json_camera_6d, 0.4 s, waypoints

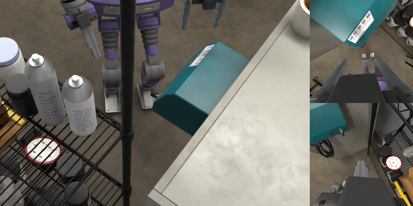R -165 -139 1176, 28 79 55, -89 43 -17, 0. L 126 -222 1162, -6 51 86, -99 11 -13, 80. Camera 2034, 6 -51 -86
{"right": {"position": [-0.165, -0.139, 1.176], "rotation": [0.371, 0.437, -0.819, -0.885, 0.433, -0.169], "gripper": 0.000}, "left": {"position": [0.126, -0.222, 1.162], "rotation": [0.159, 0.856, -0.492, -0.985, 0.107, -0.133], "gripper": 0.080}}

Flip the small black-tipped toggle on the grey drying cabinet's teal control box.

{"right": {"position": [-0.102, -0.096, 1.203], "rotation": [0.374, 0.017, -0.927, -0.735, 0.616, -0.285], "gripper": 0.000}, "left": {"position": [0.126, -0.222, 1.162], "rotation": [0.159, 0.856, -0.492, -0.985, 0.107, -0.133], "gripper": 0.080}}
